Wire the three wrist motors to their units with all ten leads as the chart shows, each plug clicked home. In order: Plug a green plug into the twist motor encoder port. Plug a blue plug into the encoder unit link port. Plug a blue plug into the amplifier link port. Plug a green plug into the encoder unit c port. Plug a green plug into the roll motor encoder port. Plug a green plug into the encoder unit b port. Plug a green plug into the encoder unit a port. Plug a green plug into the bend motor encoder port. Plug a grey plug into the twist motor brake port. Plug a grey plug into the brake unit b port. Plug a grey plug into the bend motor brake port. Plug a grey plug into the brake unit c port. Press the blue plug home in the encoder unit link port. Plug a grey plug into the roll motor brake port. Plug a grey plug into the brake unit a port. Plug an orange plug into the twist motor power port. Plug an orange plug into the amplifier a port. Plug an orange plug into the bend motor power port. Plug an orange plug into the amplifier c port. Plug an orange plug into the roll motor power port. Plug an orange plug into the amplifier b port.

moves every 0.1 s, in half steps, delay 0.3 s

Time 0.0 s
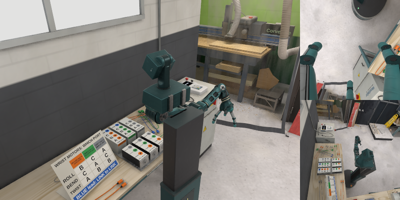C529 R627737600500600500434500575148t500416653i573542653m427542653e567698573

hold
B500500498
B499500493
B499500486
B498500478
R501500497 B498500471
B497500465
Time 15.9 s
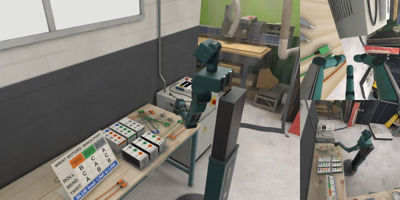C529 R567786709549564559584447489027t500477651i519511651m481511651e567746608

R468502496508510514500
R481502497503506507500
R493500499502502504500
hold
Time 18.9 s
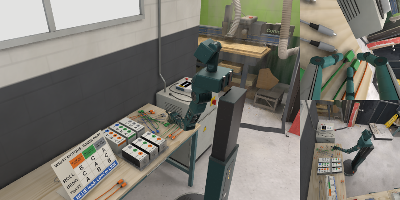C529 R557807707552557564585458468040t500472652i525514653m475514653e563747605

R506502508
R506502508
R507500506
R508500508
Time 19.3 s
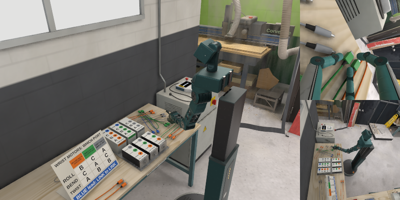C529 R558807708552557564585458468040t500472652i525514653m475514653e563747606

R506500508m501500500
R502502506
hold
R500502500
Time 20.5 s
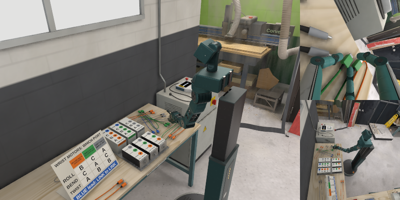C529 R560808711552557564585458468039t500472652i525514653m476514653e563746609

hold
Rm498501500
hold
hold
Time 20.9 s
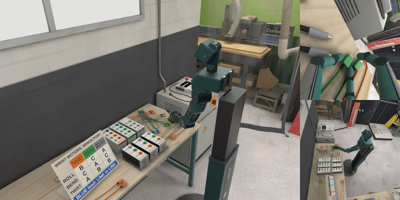C529 R560808711552557564585458468039t500472652i525514653m477514652e563746609

hold
Rt500504501i495497500m503498501
hold
Rt500505500i495497500m504498500
Rt500506500i495497500m505497500
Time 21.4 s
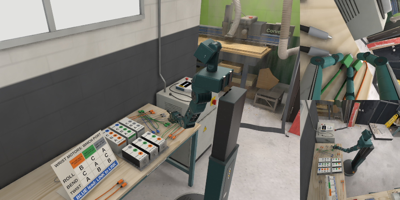C529 R560808711552557564585458468039t500472652i525514653m476514652e563746609

Rt500506500i495497500m505497500
Rt500506500i495497500m505497500
Rt500500499i495497499m500500499
Rt500500499i495497500m500500499
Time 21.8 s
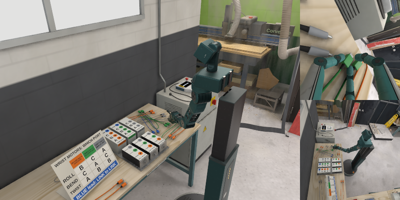C529 R560808710552557564585458468028t500477653i519511653m480511653e563746608

Ri495497500
hold
Ri495497500
Ri495497500
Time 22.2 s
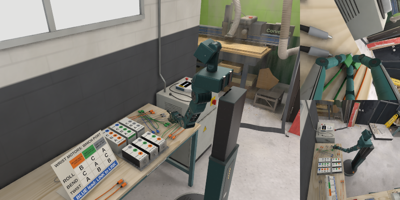C529 R560808710552557564585458468022t500479653i513508652m481511653e563746609

Ri495497500
Ri495497500
Ri495497500
Rt500504498i496498497m504498498
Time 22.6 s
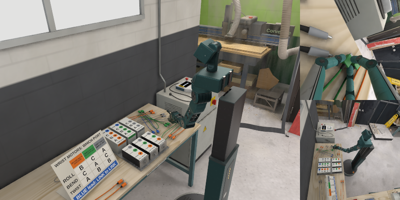C529 R560808711552557564585458468019t500479653i508505653m481511653e563746609

Rt500513495i486492490m515491493
R500496500t500521490i478487481m525486485
R500486500t500523488i476486479m528484482
R500478500
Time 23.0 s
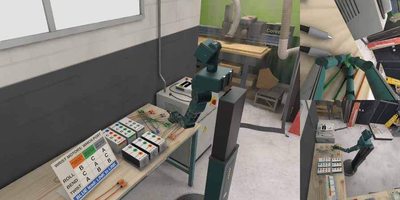C529 R560808711552557564585458468014t500479653i503502653m481511653e563746609

R502470499i479488481
R502466499
R502464499t500520489i481489483m525485484
R501470502t500516492i486492489m520489489
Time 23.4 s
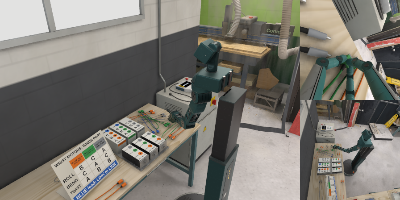C529 R560806711552557564585458468010t500481652i498499649m483510652e563746608

R501484502500500500500
hold
hold
R496500495500496496500
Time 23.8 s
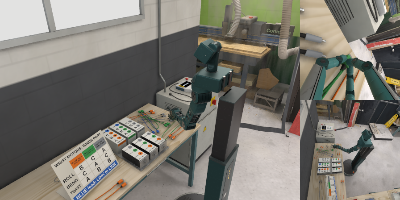C529 R560799710551557564585459469010t500481652i498499649m483510652e564747606

R492498492500490489500
R488496486499484483500
R486496482500480480500
R483496481502478478500
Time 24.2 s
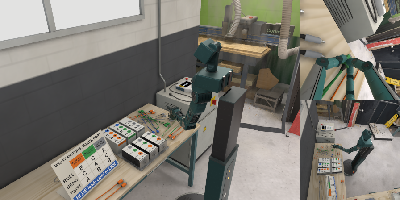C529 R560798710551557565585458469010t500481652i498499649m482510652e564747605

R483494481501476476500
R483496481501476476500
R483496481502478478500
R483496481502478478500
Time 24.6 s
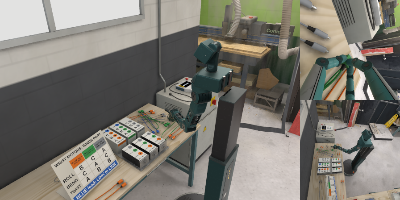C529 R557797707549549572582446481010t500481652i498499649m482510652e564749601

R485496480499478477500
R485496480499478477500
R484494478501478476500
R484494478501478476500
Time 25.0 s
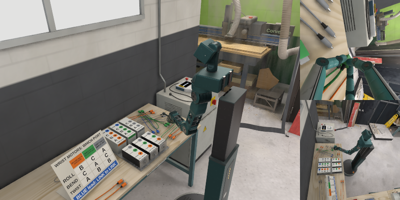C529 R553796703544540580574433493011t500481652i498499649m482510652e565751595

R484496478500478478500
R483496481502478478500
R485496480501478476500
R485494480501478476500
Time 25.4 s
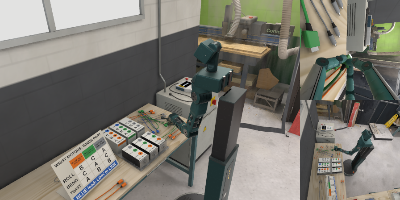C529 R550795699537533587561421505011t500481652i498499649m482510652e566753590

R485494480500478478500
R485494480500478478500
R485494480501478476500
R485496480501478476500
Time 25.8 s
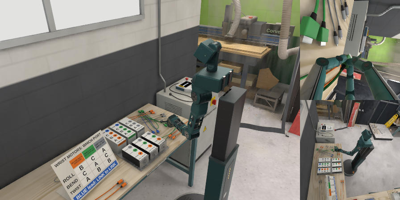C529 R546794695527527592545412513011t500481652i498499649m482510652e568754585

R486496482502478478500
R486496482502478478500
R485494480501478476500
R484494478501478476500
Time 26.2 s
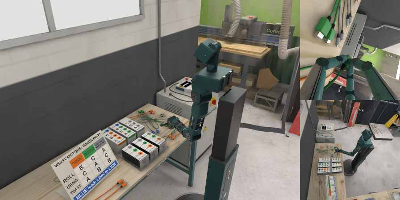C529 R543792691516523596527405519011t500481652i498499649m482510652e569754581

R483492481502478478500
R483494481502478478500
R485494480501478476500
R485494480501478476500
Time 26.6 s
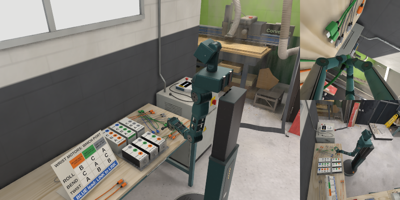C529 R539791687503521598507402521011t500481652i498499649m482510652e571755577

R485494480501478476500
R485494480501478476500
R483492481502478478500
R483492481502478478500
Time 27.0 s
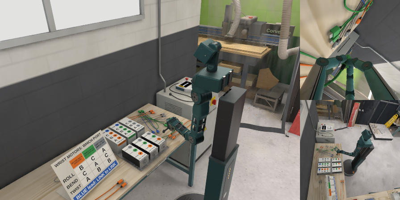C529 R536790682491521597487403519011t500481652i498499649m482510652e573755574

R484492478502478478500
R484494478501478476500
R484496478501478476500
R484496478502478478500
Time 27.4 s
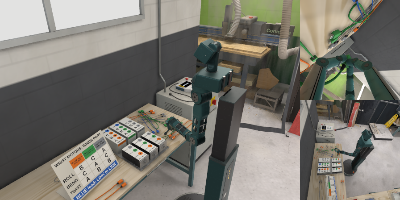C529 R532789678478523595467407515011t500481652i498499649m482510652e575755571

R485492480502478478500
R485492480501478476500
R484492478501478476500
R484492478502478478500
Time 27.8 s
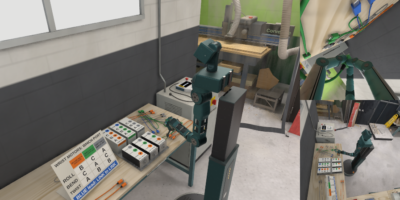C529 R528788673467526591450414507011t500481652i498499649m482510652e577755568

R485490480502478478500
R485492480503478477500
R484494478503478477500
R484492478502478478500
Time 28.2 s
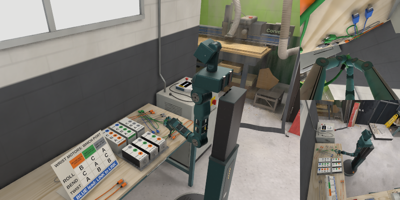C529 R525786669458532585435424497011t500481652i498499649m482510652e578755567

R487492479502478478500
R485494480502478478500
R485494480502478478500
R491494489501486487500
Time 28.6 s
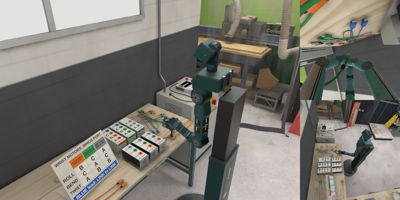C529 R522784664451539578425436484011t500481652i498499649m482510652e579755566

hold
R500500500500500500500
hold
R497500499
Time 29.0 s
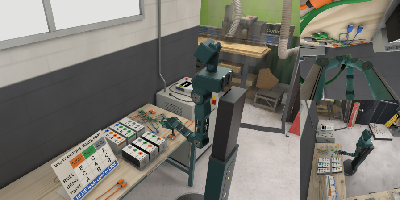C529 R519783660446545571420447473011t500481652i498499649m482510652e580755566

R496500495500496496500
R494498490502490490500
R490496482502484484500
R489494479502480480500
R486492478502478480500
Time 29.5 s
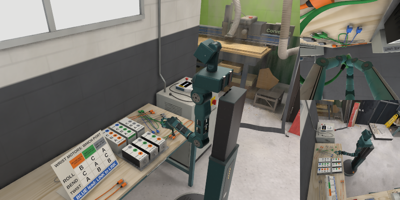C529 R518783659446546570419449471011t500481652i498499649m482510652e580755566

R484492476502478480500
R484492478502478480500i487493490m520488488
R484492478502478478500
R484492478502478480500
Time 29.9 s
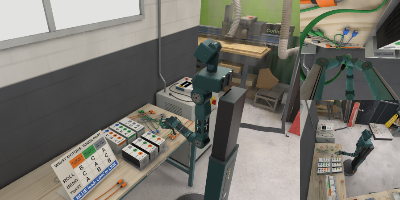C529 R516782655443553563418461458011t500481652i498499649m482510652e581754565

R484492478504478479500
R486494478504478479500
R486494476502476480500
R486496476502476480500
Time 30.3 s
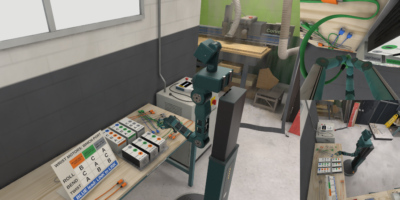C529 R513781650442561555421475444011t500481652i498499649m482510652e581755566

R484494476502478480500
R484494478504478479500
R486496478504478479500
R488496477502476480500
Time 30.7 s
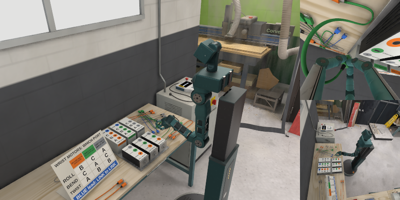C529 R510780644444569546429489431011t500481652i498499649m482510652e581755567

R488494477502478480500
R486492478502478480500
R486494478504478479500
R488496477504476479500
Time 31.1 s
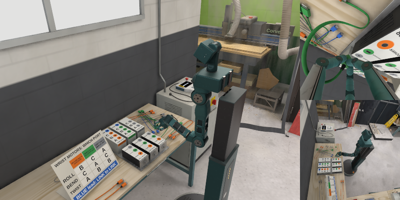C529 R507779639448576539440501420011t500481652i498499649m482510652e580755568

R489498479502476480500
R490500480502478480500
R490502480502478480500
R492506482502478480500
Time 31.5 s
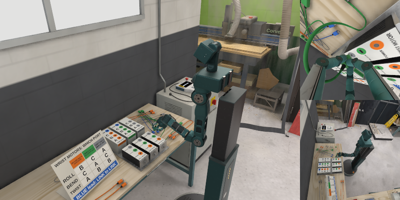C529 R504778634455583534455512411011t500481652i498499649m482510652e578755570

R491508484502480480500
R493506488502486484500
R496502491502490490500
hold
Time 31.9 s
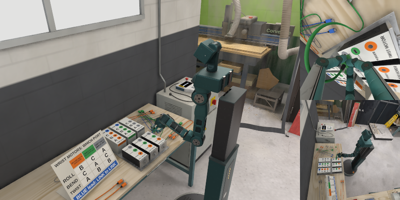C529 R503779630463588529472519406011t500481652i498499649m482510652e576755571

R500500500499498498500
R500500500
hold
hold
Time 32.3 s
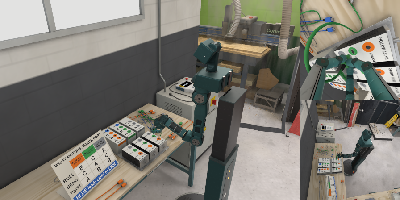C529 R502780628467590528479522405011t500481652i498499649m482510652e574755571

R500504500
R502508499500502500500
R502510499
R499510498500502500500
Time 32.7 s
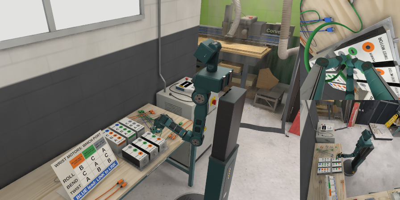C529 R502780628467591527480521404011t500481652i498499649m482510652e574755572

R499508498500502500500
R499508498500502500500
R500510500500502500500
R500510500500502500500
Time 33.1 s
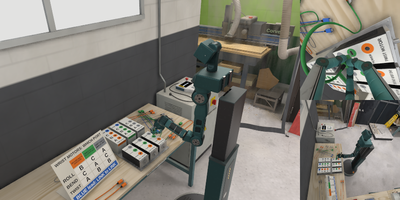C529 R502782628468591528478521405011t500481652i498499649m482510652e575755571

R500506500
R500504500
R500504500
R500504500
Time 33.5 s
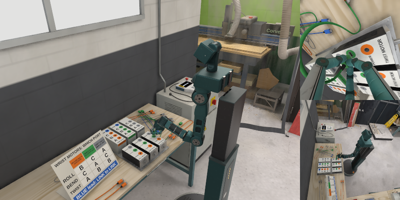C529 R502784628468591528477521405011t500481652i498499649m482510652e575755571

R500504500
hold
R500502500
R500504500
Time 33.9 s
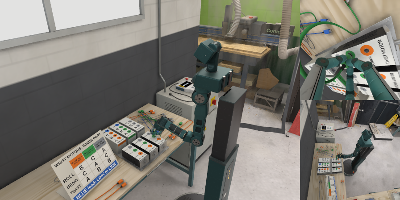C529 R502785628468591528477521405011t500481652i498499649m482510652e575755571

hold
R499504498
R500504500
R500504500
